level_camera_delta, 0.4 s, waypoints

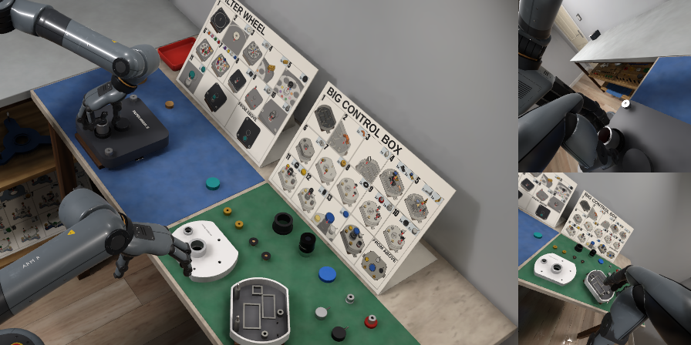R -115 1084 810, 0 100 0, 94 0 35, 96, tips 17 -13 122, 29 106 123, 6 107 125, -18 107 121. L -299 1231 1360, 1 100 0, 97 -1 24, 42, tips 17 -17 124, 26 -76 125, 6 -76 125, -13 -40 66. Base. Camera 2180, 6 71 70, 100 -8 0

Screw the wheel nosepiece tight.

R500501500 L499502501499416500499t500499500i500500500m500500500r500499499 B500500500
